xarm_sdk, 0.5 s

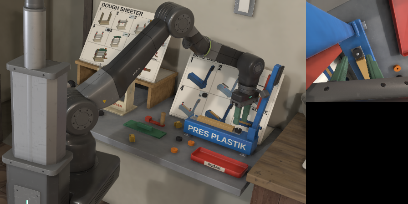R 527 -475 119, 0 0 -100, -85 52 0, 38. Base. Camera -1113 -568 866, 88 24 -40, 30 -95 10
arm.set_servo_cartesian([527.0, -474.9, 118.5, 180.0, 0.3, -121.5])
arm.set_gripper_position(295)
base.move(0.0, 0.0, 0.0)

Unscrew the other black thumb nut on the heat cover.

arm.set_servo_cartesian([525.9, -474.2, 96.8, 180.0, 0.3, -121.5])
